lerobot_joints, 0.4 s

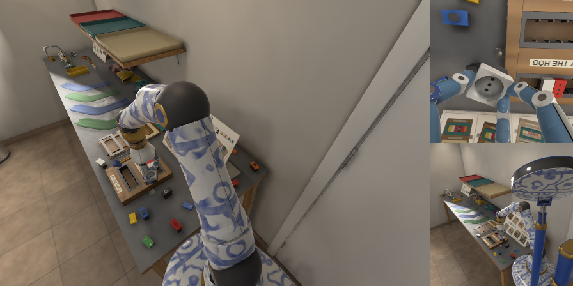R joints 13 31 19 99 -12 54 39, 526 13 125, -3 0 -100, 88 -47 -3, 31, tips 0 -46 147, 9 9 148, -8 8 148. Torso joints 474. Base. Head -39 45. Camera 4 100 742, 55 -44 -70, -63 -78 0
{"j1.pos": 12.9, "j2.pos": 30.9, "j3.pos": 19.3, "j4.pos": 99.0, "j5.pos": -12.2, "j6.pos": 54.1, "j7.pos": 39.4, "grip.pos": 22, "thumb_x.pos": 0.0, "thumb_y.pos": -45.6, "thumb_z.pos": 146.9, "index_x.pos": 9.3, "index_y.pos": 8.5, "index_z.pos": 148.2, "middle_x.pos": -8.4, "middle_y.pos": 8.1, "middle_z.pos": 147.7, "t1.pos": 474.3, "forward.pos": 0.0, "left.pos": 0.0, "turn_left.pos": 0.0, "pan.pos": -38.8, "tilt.pos": 44.8}

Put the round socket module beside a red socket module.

{"j1.pos": 9.7, "j2.pos": 36.2, "j3.pos": 14.3, "j4.pos": 87.8, "j5.pos": -10.3, "j6.pos": 58.9, "j7.pos": 52.5, "grip.pos": 11, "thumb_x.pos": 0.0, "thumb_y.pos": -33.5, "thumb_z.pos": 144.9, "index_x.pos": 10.0, "index_y.pos": 5.7, "index_z.pos": 148.0, "middle_x.pos": -6.7, "middle_y.pos": -0.1, "middle_z.pos": 146.0, "t1.pos": 474.3, "forward.pos": 0.0, "left.pos": 0.1, "turn_left.pos": 0.0, "pan.pos": -38.8, "tilt.pos": 44.8}
